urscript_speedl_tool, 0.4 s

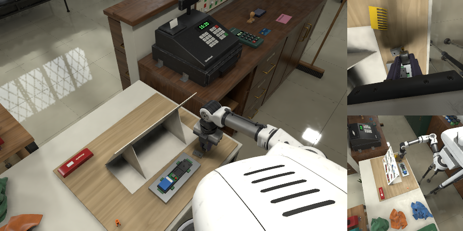R 135 900 612, 0 100 0, 81 0 -59, 23. Base. Camera 1004, 0 75 66, 100 0 0

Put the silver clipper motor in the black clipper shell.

speedl(in_tool([-0.253, -0.070, 0.020, 0.00, 0.00, 0.19]), a=5)
rq_move(255)
set_base([0.000, 0.000, 0.000])
